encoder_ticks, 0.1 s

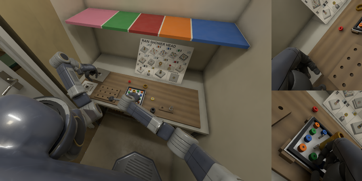R joints -35 44 -49 54 -6 -73 69, 451 206 26, 4 -5 -100, 99 16 3, 7, tips 18 32 106, 18 62 108, 6 45 71, -10 40 65, -21 39 59. L joints 41 40 16 79 25 -102 -60, 460 501 159, 0 -1 -100, -97 26 0, 13, tips 16 -27 124, 15 -67 126, 6 -43 74, -10 -40 66, -21 -39 60. Torso joints 656. Camera 102 32 689, 56 23 -80, 39 -92 0
1647,2548,1493,2659,1981,1212,2834,7,18,32,106,18,62,108,6,45,71,-10,40,65,-21,39,59,2511,2503,2228,2941,2331,888,1361,13,16,-27,124,15,-67,126,6,-43,74,-10,-40,66,-21,-39,60,656

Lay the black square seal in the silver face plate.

1650,2550,1495,2667,1983,1205,2829,7,18,32,106,18,63,108,6,45,73,-10,40,65,-21,39,60,2510,2503,2228,2941,2331,888,1361,13,16,-27,124,15,-66,125,7,-44,75,-10,-40,66,-21,-39,59,656
